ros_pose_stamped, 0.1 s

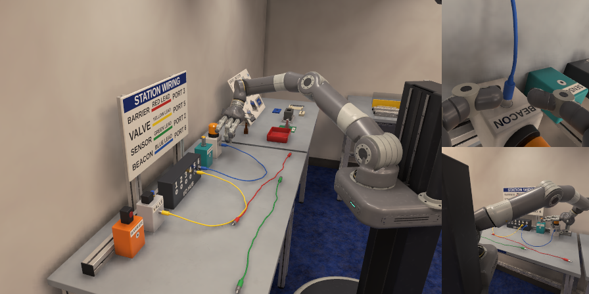R 515 -506 81, 33 50 -80, 23 78 58, 25, tips 0 -26 157, 30 123 159, 0 23 160, -30 123 159. Base. Camera 694 1021 699, -9 -92 -39, -100 10 1
pose: {position: {x: 0.5146, y: -0.5059, z: 0.0807}, orientation: {x: 0.164, y: 0.934, z: 0.290, w: 0.127}}
gripper: {position: 0.0254}
thumb: {thumb_x: 0.0000, thumb_y: -0.0256, thumb_z: 0.1575}
index: {index_x: 0.0303, index_y: 0.1228, index_z: 0.1586}
middle: {middle_x: 0.0000, middle_y: 0.0231, middle_z: 0.1600}
ring: {ring_x: -0.0303, ring_y: 0.1225, ring_z: 0.1587}
base: {forward: 0.0000, left: 0.0000, turn_left: 0.000}

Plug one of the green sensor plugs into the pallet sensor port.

pose: {position: {x: 0.4925, y: -0.4934, z: 0.1133}, orientation: {x: 0.192, y: 0.932, z: 0.277, w: 0.134}}
gripper: {position: 0.0253}
thumb: {thumb_x: 0.0000, thumb_y: -0.0251, thumb_z: 0.1576}
index: {index_x: 0.0303, index_y: 0.1241, index_z: 0.1573}
middle: {middle_x: 0.0000, middle_y: 0.0234, middle_z: 0.1601}
ring: {ring_x: -0.0303, ring_y: 0.1241, ring_z: 0.1569}
